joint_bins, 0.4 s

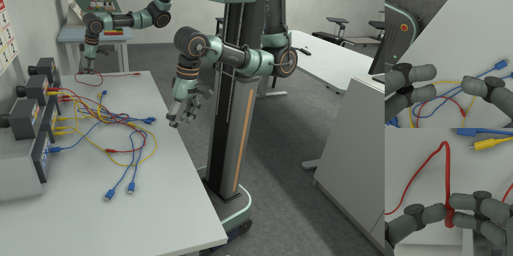R joints -6 29 98 16 -83 -62, 425 -438 107, 15 -21 -97, 41 90 -14, 4, tips 0 -11 130, 12 8 130, -12 11 132. L joints -13 13 124 13 -105 -149, 352 272 171, 8 -1 -100, 92 39 7, 24, tips 0 21 129, 12 -20 131, -12 -20 130. Torso joints 887. Base. Camera 715 838 580, -49 -69 -53, -83 56 5

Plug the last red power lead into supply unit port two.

163 57 82 50 141 92 0 128 130 127 128 126 127 128 127 127 128 128 128 128 128 128 48 128 128 128 128 128 128 128 128 128 128 128 128 128
